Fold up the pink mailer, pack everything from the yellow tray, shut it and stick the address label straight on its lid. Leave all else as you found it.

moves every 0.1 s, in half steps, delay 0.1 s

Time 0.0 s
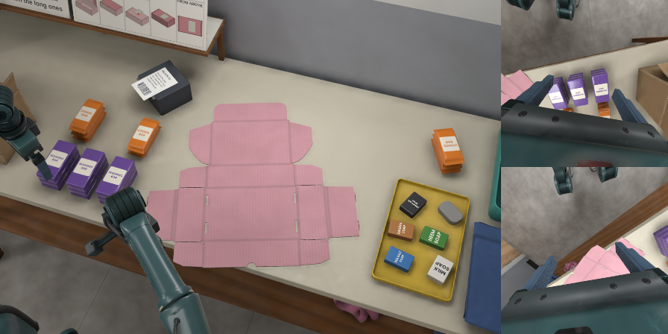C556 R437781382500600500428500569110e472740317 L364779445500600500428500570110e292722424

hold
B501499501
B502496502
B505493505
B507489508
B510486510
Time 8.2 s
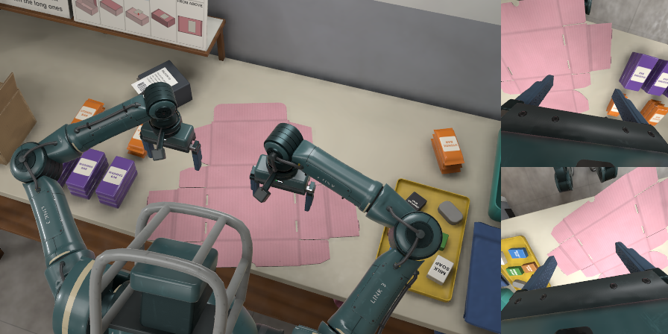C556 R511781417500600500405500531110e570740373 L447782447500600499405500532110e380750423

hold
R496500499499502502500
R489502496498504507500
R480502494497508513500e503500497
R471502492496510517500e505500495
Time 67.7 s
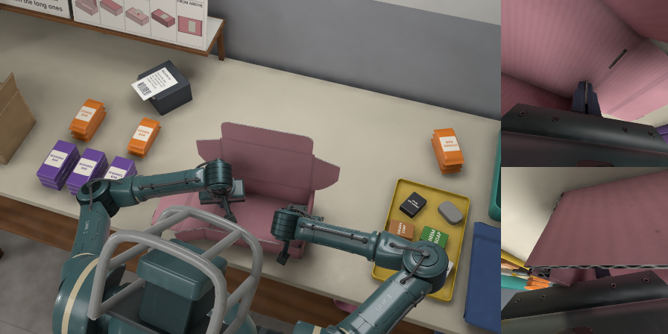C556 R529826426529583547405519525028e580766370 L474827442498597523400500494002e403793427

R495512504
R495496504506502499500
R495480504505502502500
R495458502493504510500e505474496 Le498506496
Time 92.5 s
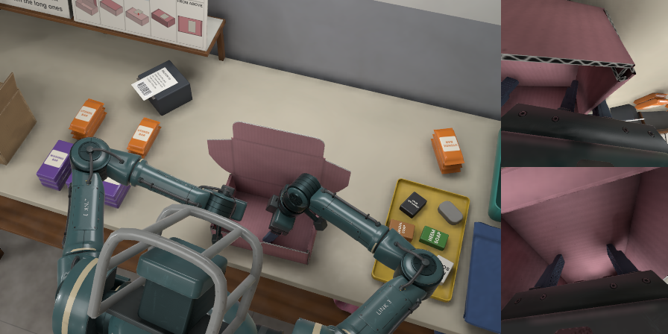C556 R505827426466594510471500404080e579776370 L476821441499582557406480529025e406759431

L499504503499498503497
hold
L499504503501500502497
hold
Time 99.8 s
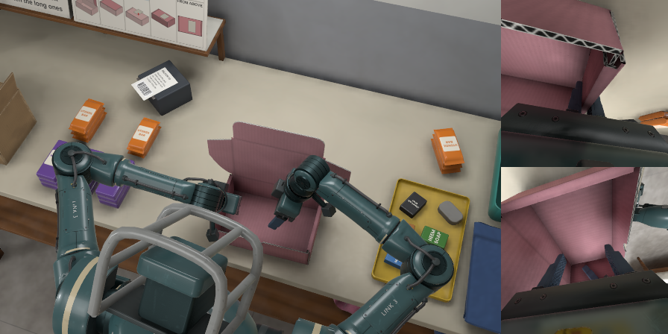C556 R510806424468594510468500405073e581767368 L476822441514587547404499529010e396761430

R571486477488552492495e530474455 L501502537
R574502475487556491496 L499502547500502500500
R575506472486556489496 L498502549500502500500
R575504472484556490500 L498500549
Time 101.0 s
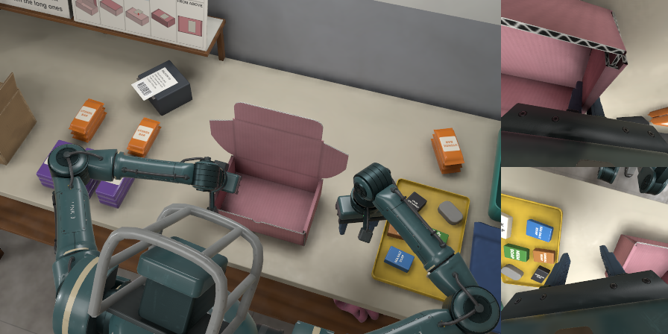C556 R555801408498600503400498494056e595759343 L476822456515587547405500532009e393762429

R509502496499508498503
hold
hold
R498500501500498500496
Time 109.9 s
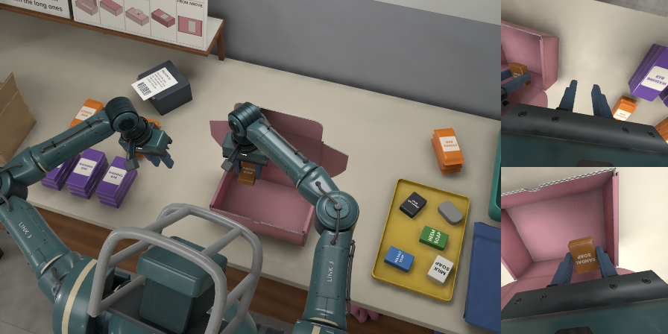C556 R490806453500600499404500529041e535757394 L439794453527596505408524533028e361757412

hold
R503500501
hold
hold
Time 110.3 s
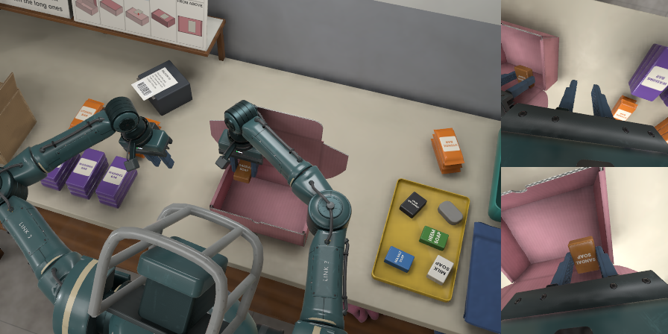C556 R488806454500600500405500532041e533758394 L439794453527596505408524533028e361757412

R499546498
R498590496e508544503
R499602498e505548502
R500580500500500500515e500540500
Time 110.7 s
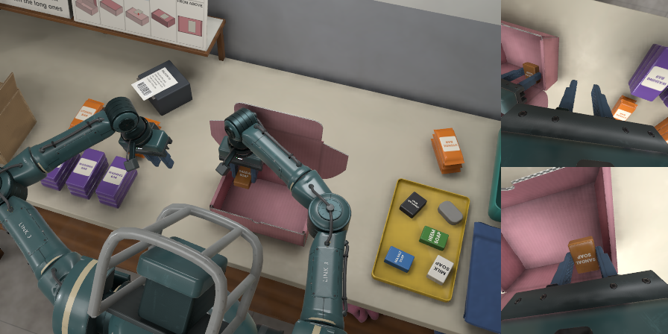C556 R488816454500600500405500532041e534762395 L439794453527596505408524533028e361757412

R500548500500500500512e498520501
Re498506501
hold
hold
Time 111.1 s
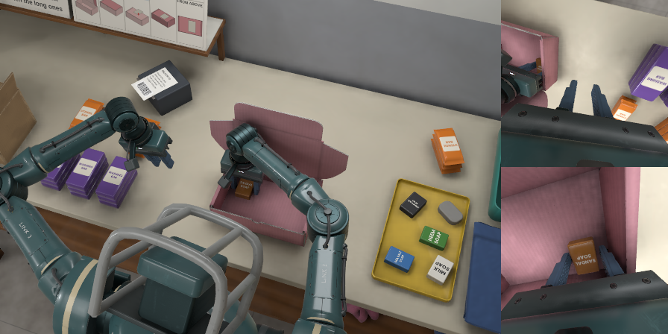C556 R488827454500600500405500532053e534767395 L439794453527596505408524532028e361757412

hold
R500478500
R504452498
R526426479
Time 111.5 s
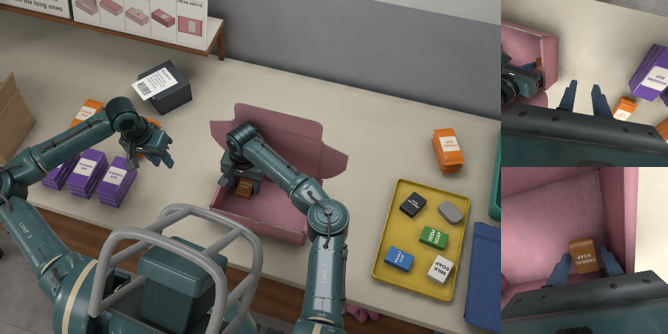C556 R488826454500600500405500532053e534767395 L439794453527596505408524533028e361757412

R551416457
R576426435e607458465
R591446424e616468451
R608464429498506501500e616480441
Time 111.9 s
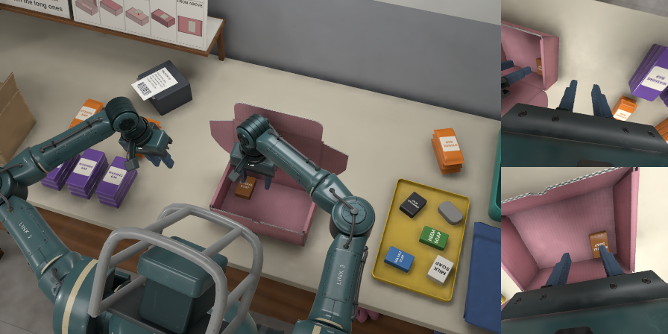C556 R498810446500600500405500532053e548759391 L439794453527596505409524533028e361757412

R619474444498512501500e604486435
R627484455498518501500
R632490462497520499504
R634494466497520499500
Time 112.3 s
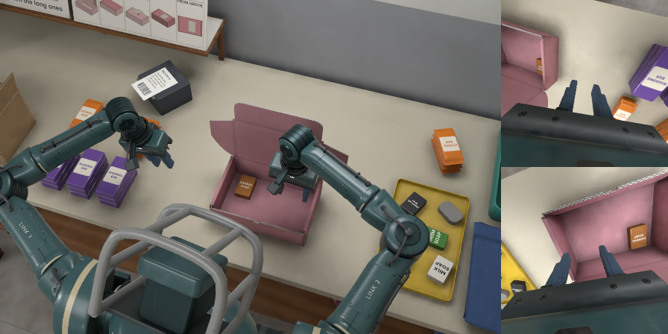C556 R522804433500600501408499539053e571756377 L439794453527596505409524533028e361757412

R633498473499520498500
R631502484500520500500e549502438
R631504498500520500500
R629510514499520498500
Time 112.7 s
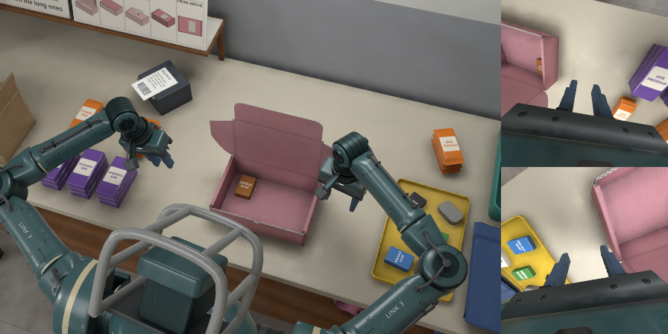C556 R550803428500600500415500552057e585757362 L439794453527596505409524533028e361757412

R628516530499520498503
R630522535500520500500
R628524536500520500500
R608524530499516498495
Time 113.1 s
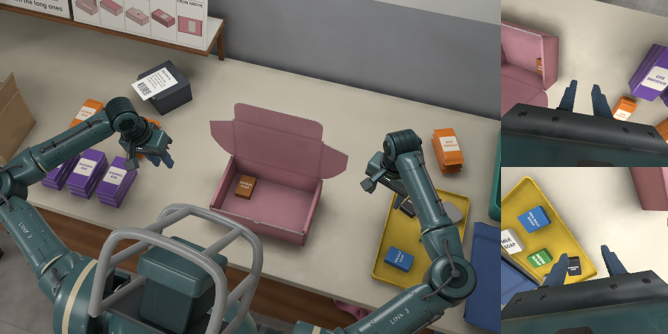C556 R577806433499600500424500564060e587759359 L439794453527596505408524533028e361757412

R581520524501512497500
R544512515501508497500
hold
R499500503
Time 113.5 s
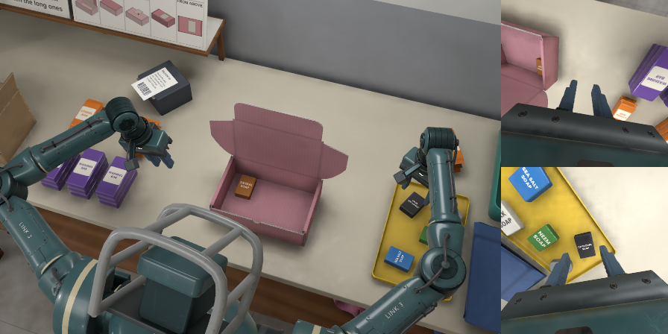C556 R595810437499600499430500572055e584761364 L439794453527596505408524533028e361757412

hold
hold
hold
hold
R507542506500498500500e497514503
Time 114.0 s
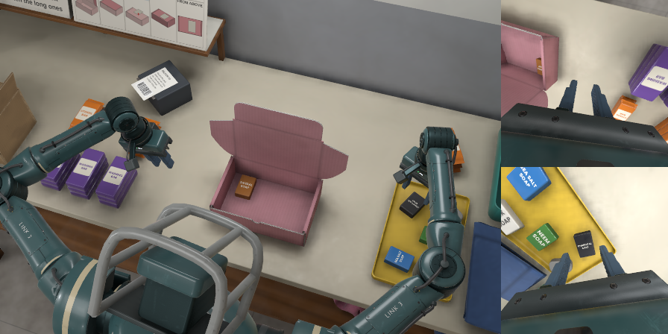C556 R595810438500600500430500572055e584761364 L439794453527596505408524533028e361757412

R512582508500496500500e495528504
R509590505
R500564500
R497532499
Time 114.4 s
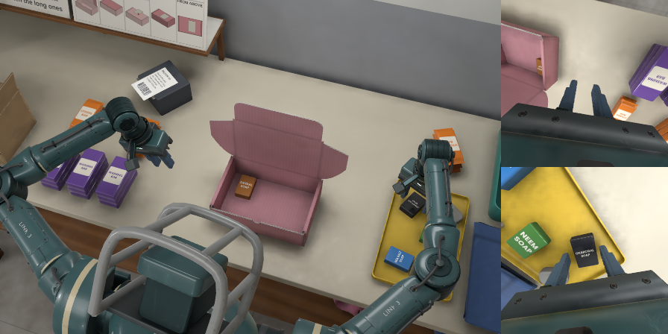C556 R597824438500600499429500571055e583766365 L439794453527596505408524533028e361757412

R500512500502500499500
hold
R500500500500500500495
hold
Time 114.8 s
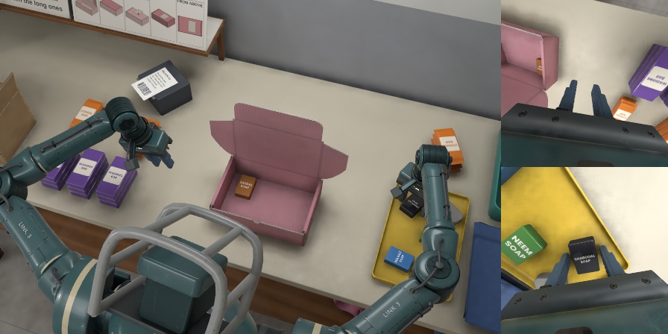C556 R597827438500600500429500570055e584768365 L439794453527596505408524533028e361757412

R500498500500500500495
hold
R500500500500500500495
hold
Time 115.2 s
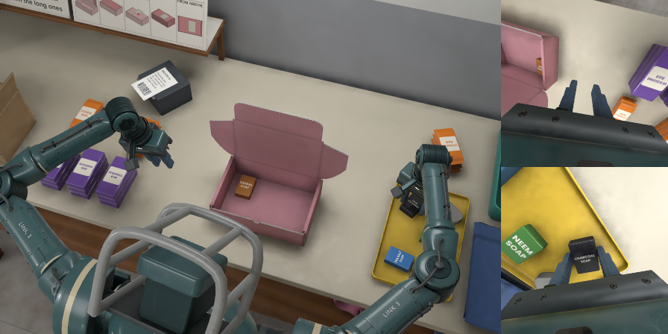C556 R597827438500600500429500570042e584768365 L439794453527596505408524533028e361757412

R500500500500500500495
hold
R500500500500500500495
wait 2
R500476500
R493450499
R463422491
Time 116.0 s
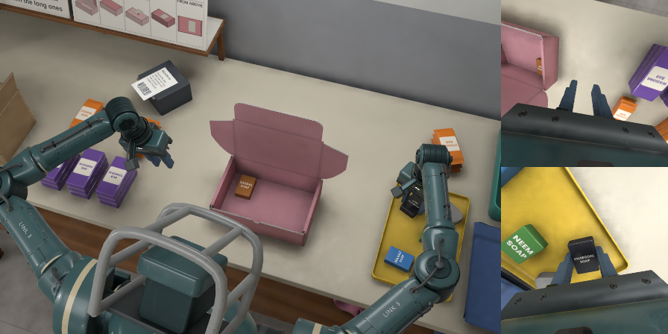C556 R597825438500600500429500570041e584767365 L439794453527596505408524533028e361757412

R429410479
R401422470500498500500e517462470
R384446467499494503500e512472477
R373468468499486503500e503480492
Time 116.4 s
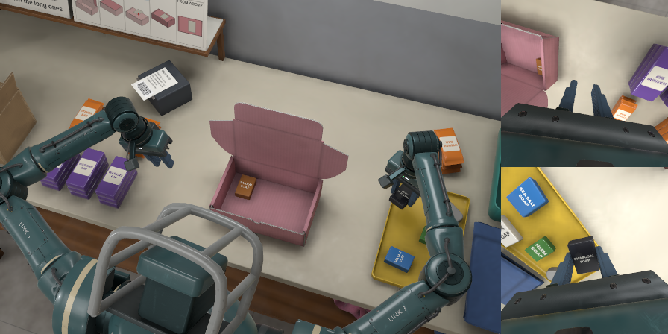C556 R584809435501600501429500570041e587760360 L439794453527596505408524533028e361757412

R369478472498480501500
R363488479498476501500
R360494487499474503500
R363500499499476503500
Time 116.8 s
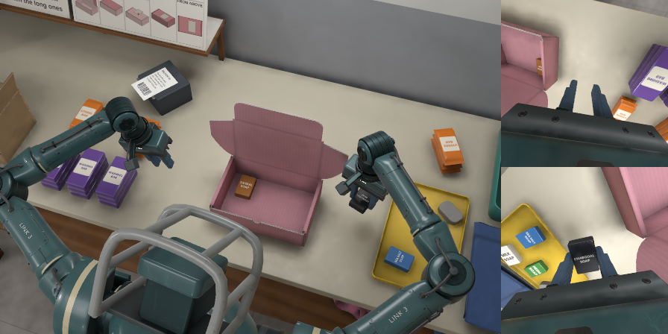C556 R557803429501600501420500560041e586757361 L439794453527596505408524533028e362757412

R366502510500476500500e450492560
R366504519500476500500e437492568
R365506522500476500500e428496568
R368508523501476502500e419502568
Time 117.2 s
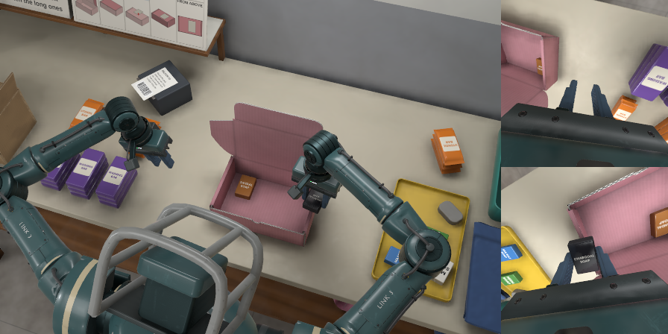C556 R528804430501600500411500545041e576756373 L439794453527596505408524533028e361757412

R371510521501480502500e414500561
R371510521501488502500e408500555
R373510520e403500548
R390506519
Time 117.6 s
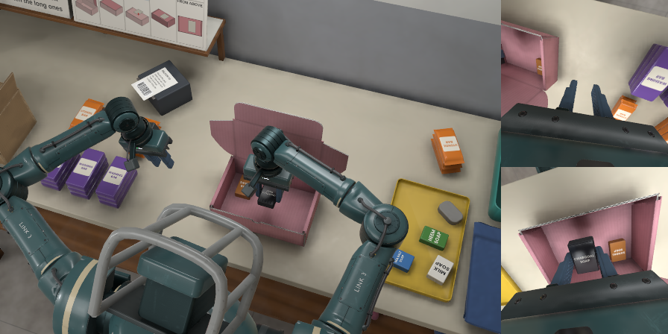C556 R500806435500600500405500532041e557756386 L439794453527596505408524533028e361757412

R415504517500500500500
R452502511
hold
hold
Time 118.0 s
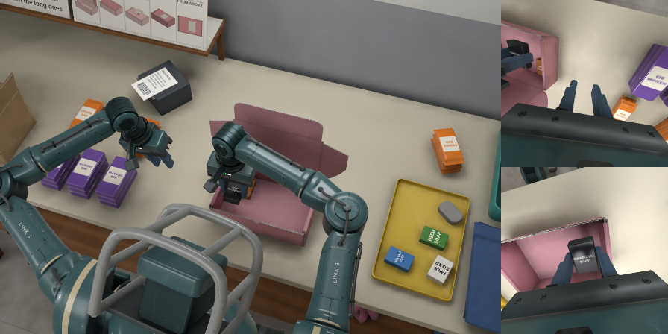C556 R482807438500600500405500532041e541756393 L439794453527596505408524533028e361757412

hold
hold
R502544499
R504586498
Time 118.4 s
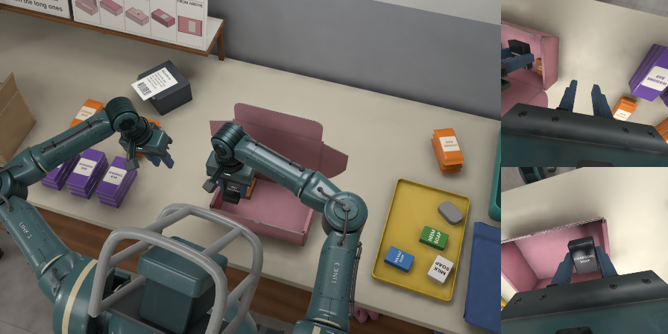C556 R482807438500600500405500532041e541756393 L439794453527596505408524533028e361757412

R501598497
R499578498500500500514e503536501
R499544498500500500512e502518499
R500514500e502504499
